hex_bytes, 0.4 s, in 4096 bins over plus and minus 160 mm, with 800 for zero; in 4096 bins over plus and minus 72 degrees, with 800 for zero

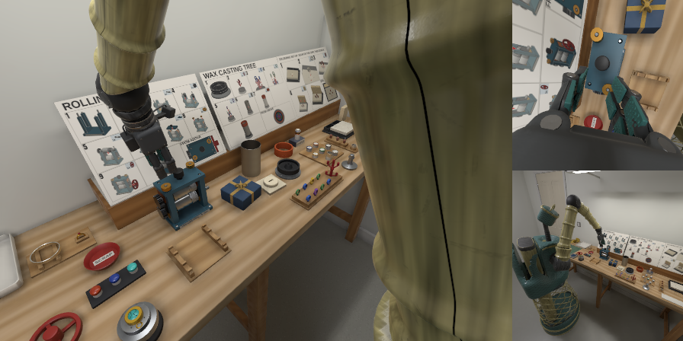R -248 351 524, -1 95 32, 62 26 -74, 44. Base. Head -26 35. Camera 568, 0 58 81, 100 0 0

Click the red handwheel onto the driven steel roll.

5C38EC7358AF8306639BD800800800800800
